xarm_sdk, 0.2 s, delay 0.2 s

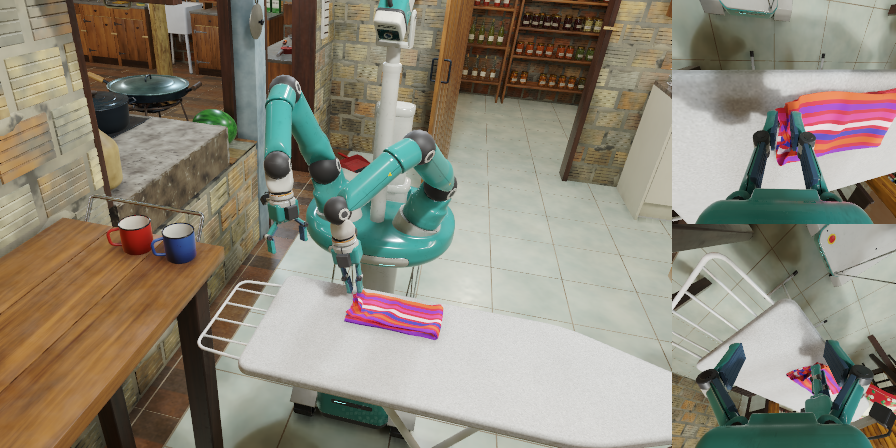R 481 -185 985, 12 17 -98, -82 58 0, 96. L 515 15 916, -1 25 -97, 0 97 25, 16. Camera 1598 198 1737, -85 -19 -50, -24 97 5
right.set_servo_cartesian([481.5, -184.9, 985.4, 180.0, 12.1, -125.1])
right.set_gripper_position(847)
left.set_servo_cartesian([514.6, 15.3, 915.9, 165.7, -0.4, 180.0])
left.set_gripper_position(142)

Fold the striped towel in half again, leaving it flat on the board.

right.set_servo_cartesian([481.2, -184.7, 985.6, 180.0, 12.1, -125.1])
left.set_servo_cartesian([523.4, 5.7, 954.6, 172.7, -0.1, 179.9])
